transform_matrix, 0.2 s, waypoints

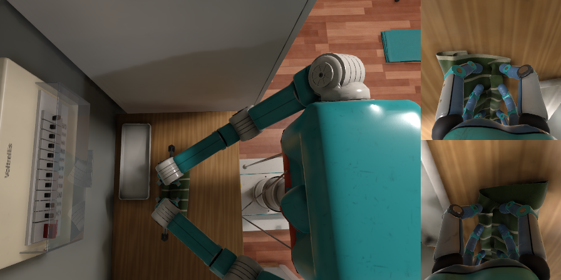R 491 -102 21, 14 -2 -99, -63 77 -10, 44, tips 0 -29 123, 29 0 123, 0 29 123, -29 0 123. L 504 28 20, 14 -2 -99, 77 64 10, 44, tips 0 29 123, 29 0 123, 0 -29 123, -29 0 123. Base. Camera 337 -31 1111, -1 -18 -98, -100 5 0
right matrix: -0.767 -0.626 0.140 0.491 -0.634 0.773 -0.017 -0.102 -0.098 -0.102 -0.990 0.021; gripper: 0.044; thumb: 0.000 -0.029 0.123; index: 0.029 0.000 0.123; middle: 0.000 0.029 0.123; ring: -0.029 0.000 0.123
left matrix: -0.628 0.765 0.142 0.504 0.772 0.636 -0.016 0.028 -0.102 0.100 -0.990 0.020; gripper: 0.044; thumb: 0.000 0.029 0.123; index: 0.029 0.000 0.123; middle: 0.000 -0.029 0.123; ring: -0.029 0.000 0.123
base: 0.000 0.000 0.000

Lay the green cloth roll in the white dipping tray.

right matrix: -0.767 -0.626 0.140 0.491 -0.634 0.773 -0.017 -0.102 -0.098 -0.102 -0.990 0.026; middle: 0.000 0.029 0.124
left matrix: -0.628 0.765 0.142 0.504 0.772 0.636 -0.015 0.028 -0.102 0.100 -0.990 0.026; thumb: 0.000 0.028 0.123; index: 0.030 0.000 0.123; middle: 0.000 -0.030 0.123
